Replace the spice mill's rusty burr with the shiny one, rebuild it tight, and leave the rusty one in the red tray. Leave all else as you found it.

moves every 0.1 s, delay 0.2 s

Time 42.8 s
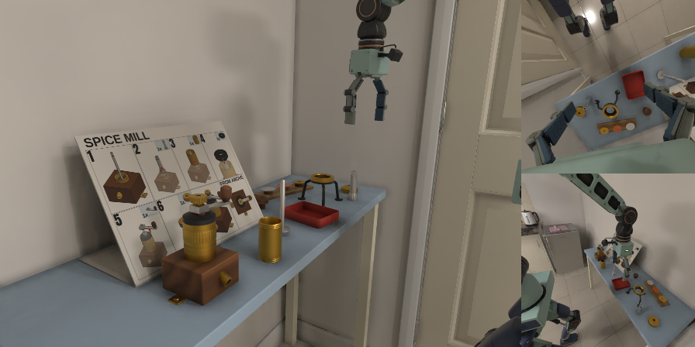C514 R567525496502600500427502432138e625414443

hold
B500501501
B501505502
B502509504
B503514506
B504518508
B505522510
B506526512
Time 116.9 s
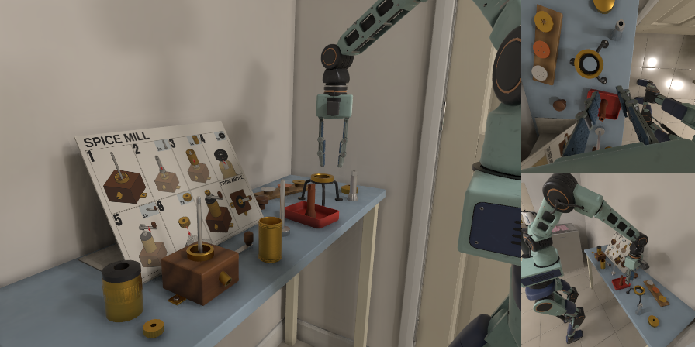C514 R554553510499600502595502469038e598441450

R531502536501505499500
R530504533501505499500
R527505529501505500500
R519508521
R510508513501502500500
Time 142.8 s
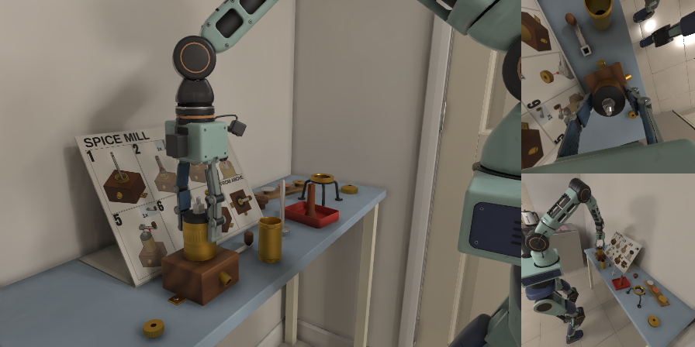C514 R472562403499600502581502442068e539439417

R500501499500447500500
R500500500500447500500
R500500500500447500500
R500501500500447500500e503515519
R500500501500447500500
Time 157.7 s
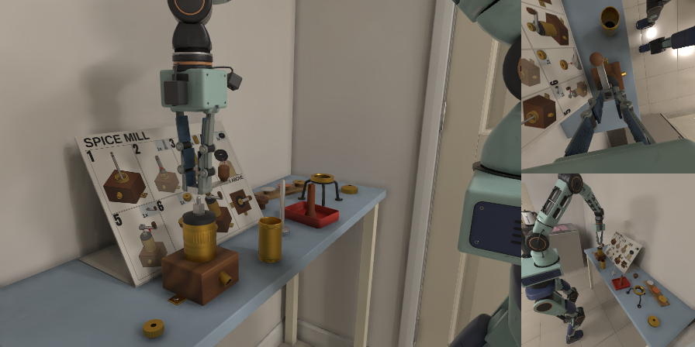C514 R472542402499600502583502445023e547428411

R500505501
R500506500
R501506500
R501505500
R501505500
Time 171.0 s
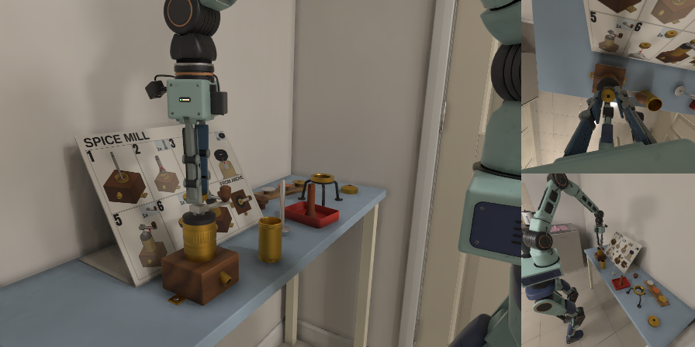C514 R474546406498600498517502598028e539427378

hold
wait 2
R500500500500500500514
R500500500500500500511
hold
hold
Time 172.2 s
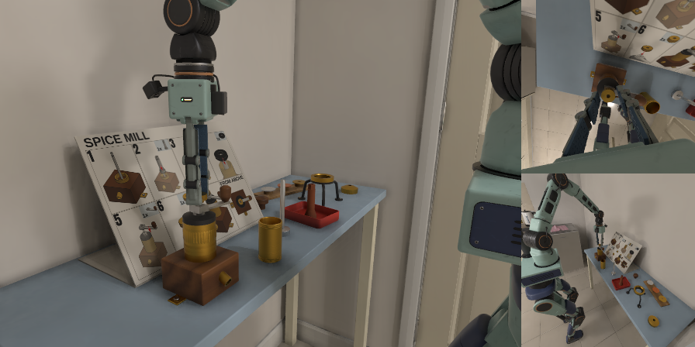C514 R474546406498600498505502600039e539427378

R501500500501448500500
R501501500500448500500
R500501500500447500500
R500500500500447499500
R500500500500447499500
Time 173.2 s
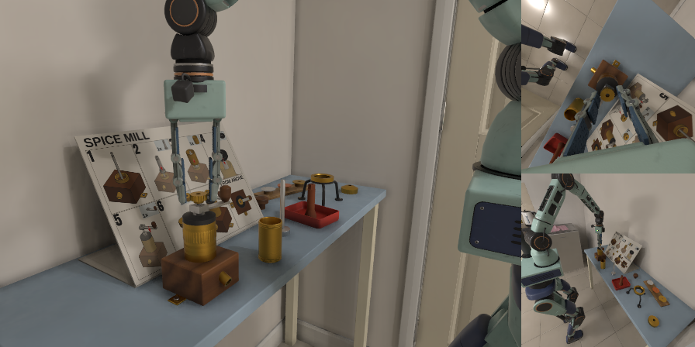C514 R470546407502600499405502469039e542426393

R500500500500448500500
R501500500500448499500
R501501500500447499500e503504519
R500501500500447500500
R500500501500447500500
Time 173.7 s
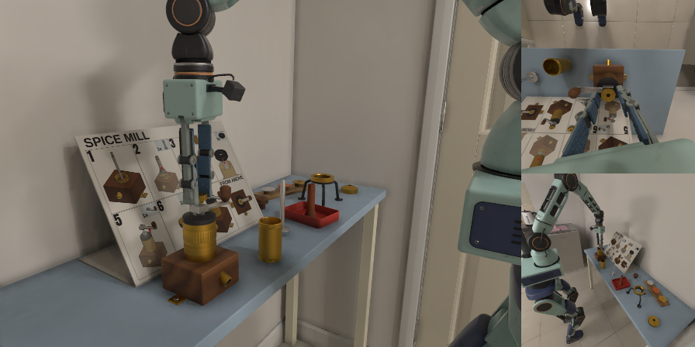C514 R470546404502600502477502403039e544427400

R500499500500447500500
R500499500500447500500
R500500500500448500500
R500500500500447500500
R500500500500447500500
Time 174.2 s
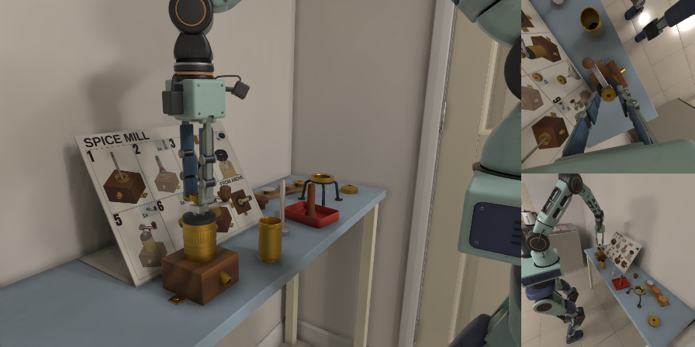C514 R472546403499600502570502429039e546429409

R500500500500448500500
R500500500500447500500
R500500500500446500500
R500500500500448500500
R500500500500447500500
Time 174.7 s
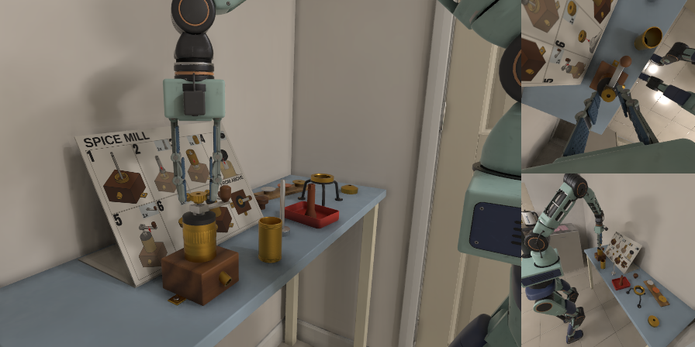C514 R474545403498600501597502523039e547432418

R500500500500447500500e501513520
R500500500500447500500
R500500500500448500500
R500500500500456500500
R500501500500468500500
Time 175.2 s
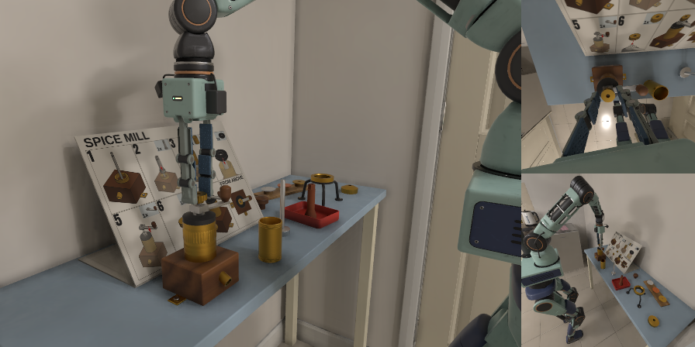C514 R475545406498600499531502595039e548439428

R500501500500482500500
R500501500500494500500
R500500500
R500500500500500500482
hold
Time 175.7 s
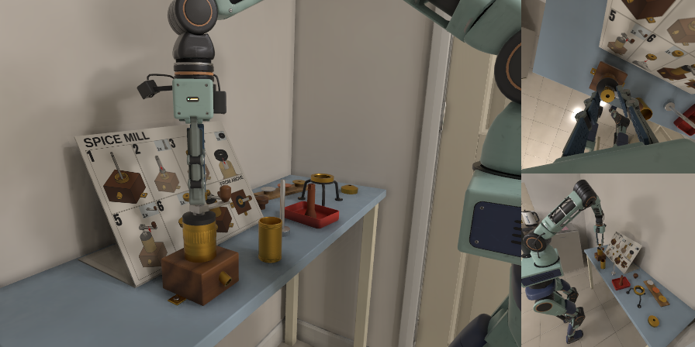C514 R474546407499600498491502600039e548442433

hold
hold
hold
hold
R500500501500501500504
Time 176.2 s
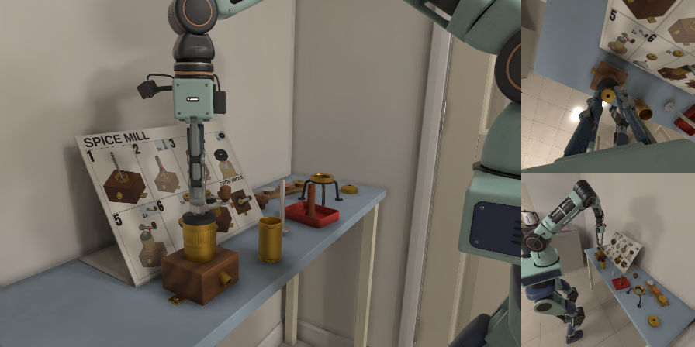C514 R474546406499600498491502600029e548442433

R500500501500511500500
R500500501500525500500
R500500501500538500500
R500500501500548500500
R500500501500552500500
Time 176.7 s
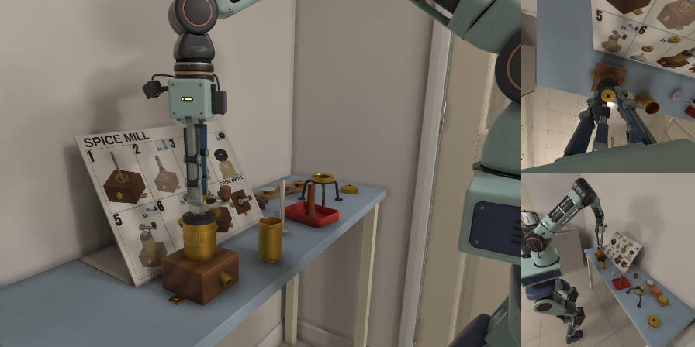C514 R474546406498600498516502599029e548441431

R500500501501554500500e498490484
R500500500501553500500
R500500500500553500500
R500500500500553500500
R500500500500553500500
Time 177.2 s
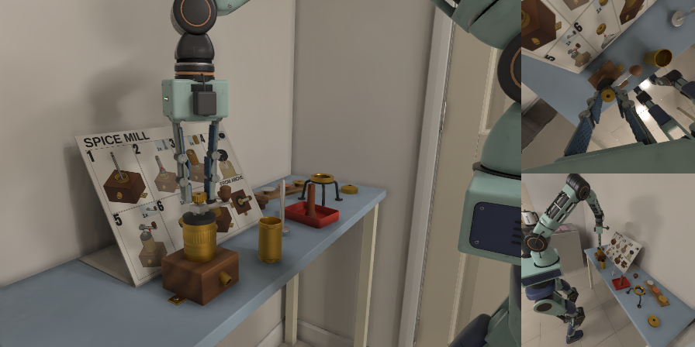C514 R474546404497600501592502540029e547435423

R499500500500553500500
R499500500500553500500
R499500500500553500500
R499500500500554500500
R499500500500554500500
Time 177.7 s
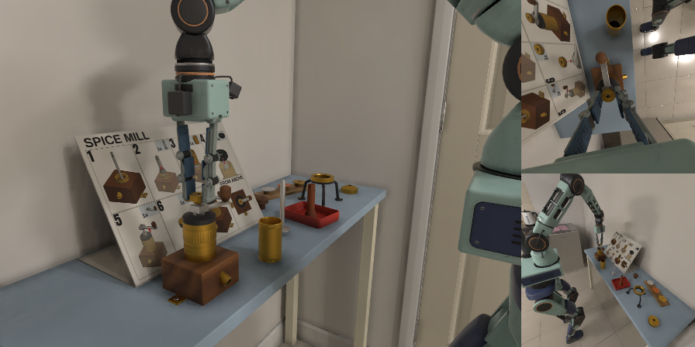C514 R473546402499600502582502443029e546430413

R498500500500553500500
R498500500500553500500
R498500500500553500500
R498500500500553500500
R498500501500553501500
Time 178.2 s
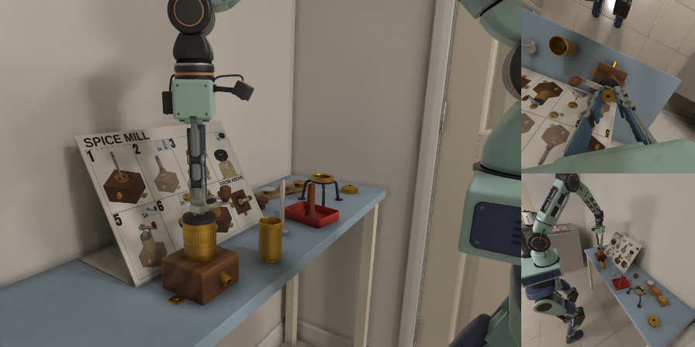C514 R470546403502600502495502400029e544427403

R498500501500552501500
R498500501500553500500
R498500501500553500500e498499489
R499500501501553501500
R499500502501553501500
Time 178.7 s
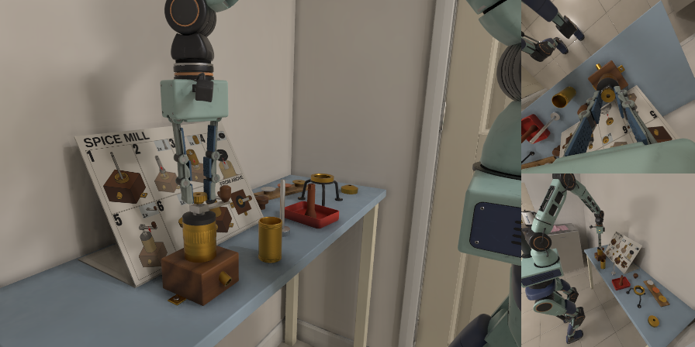C514 R470546406503600499412502452029e543426395

R499500502501553500500
R499500502501553500500
R499500502501553500500
R499500502500553500500
R499500502500553500500
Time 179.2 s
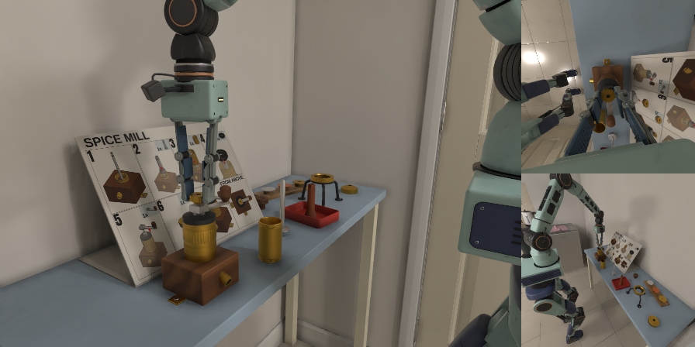C514 R472546407501600498413502549029e541426388

R500500502501552500500
R500500501501552500500
R500500501500544500500
R500500501500533500500
R500499501501518499500
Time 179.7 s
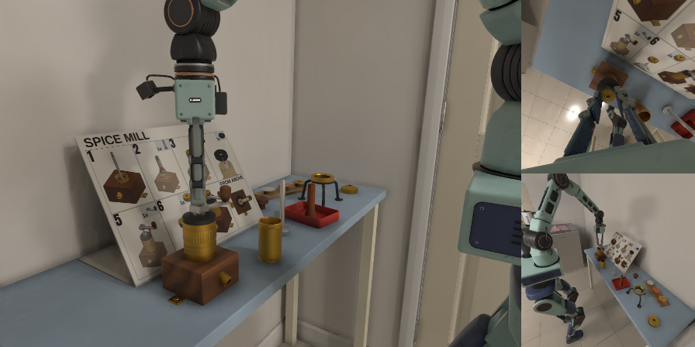C514 R474546406498600498494502600029e540427380

hold
R500499501500501500500
hold
R500499501500500500514
R500499501500500500510
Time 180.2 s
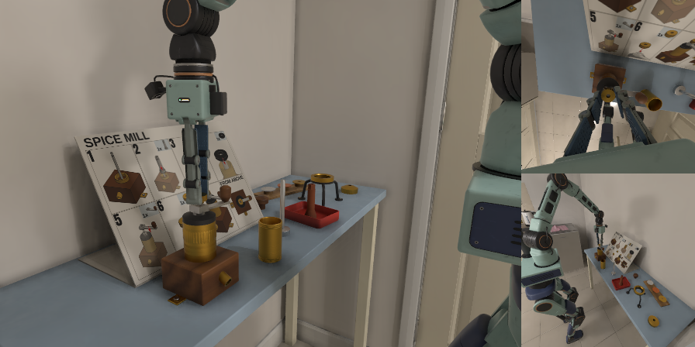C514 R474546406498600498517502598029e539428377

hold
hold
R500501499500499500500
R500501499500489500500
R500500500500475500500
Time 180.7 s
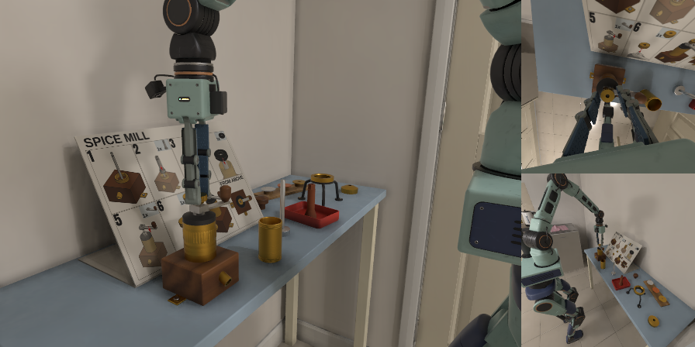C514 R474546406498600498517502598039e539428377

R500500500500462500500
R500500500500453500500
R500500500500448500500
R500500500500447500500e504497518
R500500500500447500500
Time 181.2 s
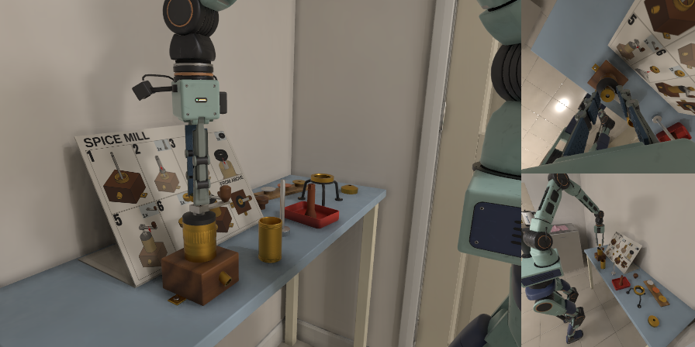C514 R473546407500600498455502589039e540427381

R500501500500447500500
R500501499500447500500
R500500500500447500500
R501499501500448500500
R501500500500447500500
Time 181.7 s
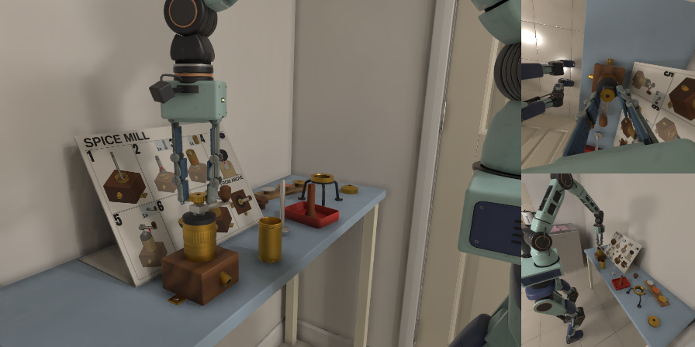C514 R471546407501600499400501508039e542426390

R500500500500447500500
R500500500500447499500
R500500500500448499500
R500500500500448500500
R500500500500447500500
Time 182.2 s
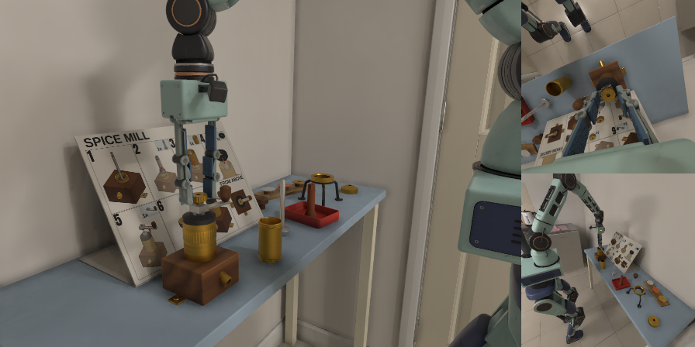C514 R470546405502600501441502419039e543426397

R500500500500447500500
R499500500500447500500
R500500500500447500500
R500500500500447499500e503506519
R500501500500448499500
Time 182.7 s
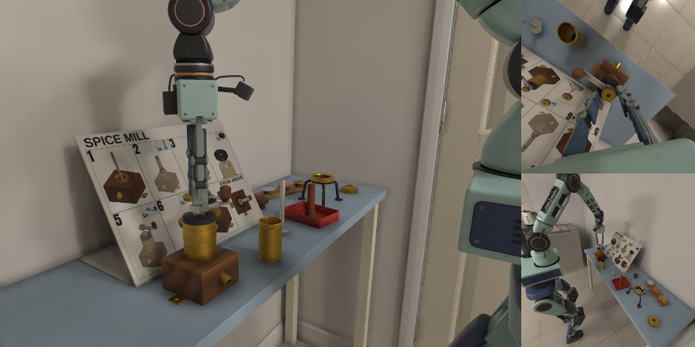C514 R471546403500600502537502407039e545428405

R500500500500448500500
R501500500500447500500
R500500500500447500500
R500500500500447500500
R500500500500447500500
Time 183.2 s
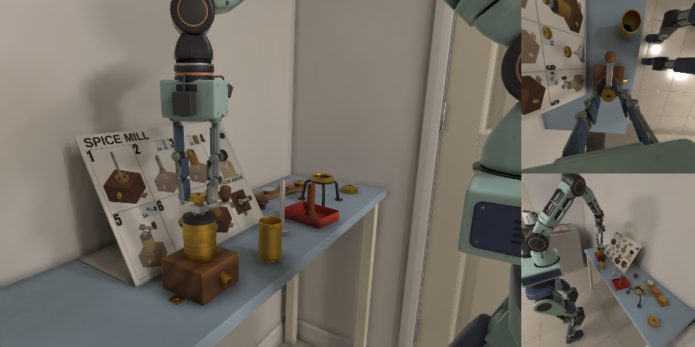C514 R473546403498600502598502482039e546431415

R500500500500447500500
R499500500500447500500
R500500500500447500500e501514520
R500500500500447500500
R500501500500448500500
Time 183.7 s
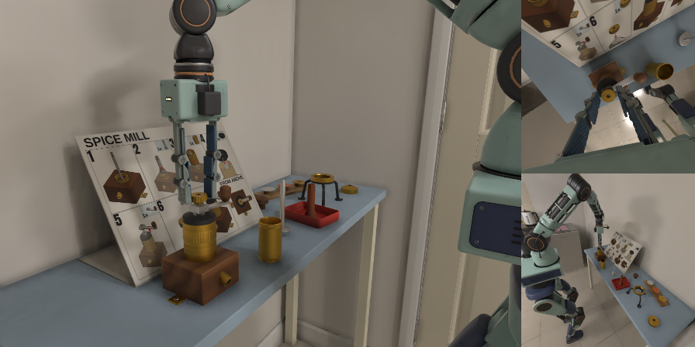C514 R474546405498600500566502575039e547436424

R500501500500457500500
R500501500500468500500
R500500500500482500500
R500500500500494500500
R500500500
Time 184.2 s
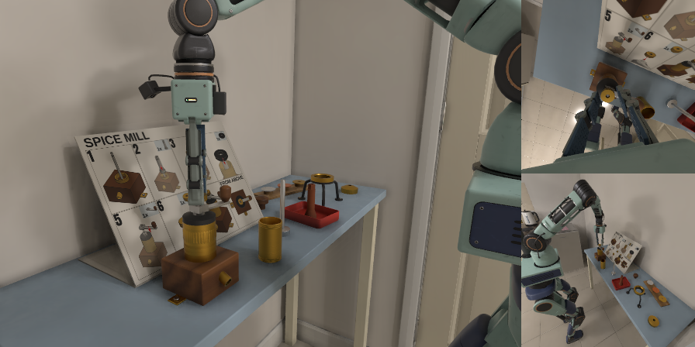C514 R474546406498600498493502600039e548442432

R500500500500500500482
hold
hold
hold
hold
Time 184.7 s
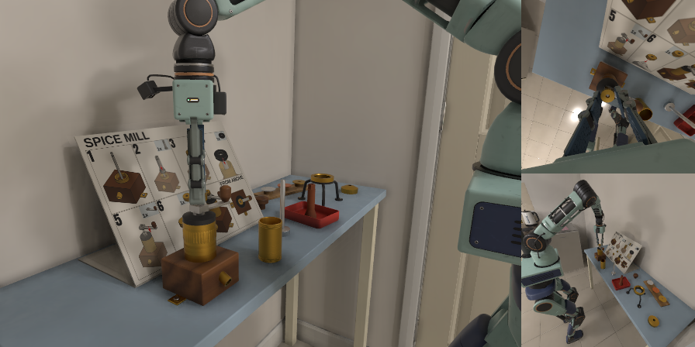C514 R474546406498600498491502600029e548442433

hold
R500500501500501500500
R500500501500511500504
R500500501500525500500
R500500501500538500500
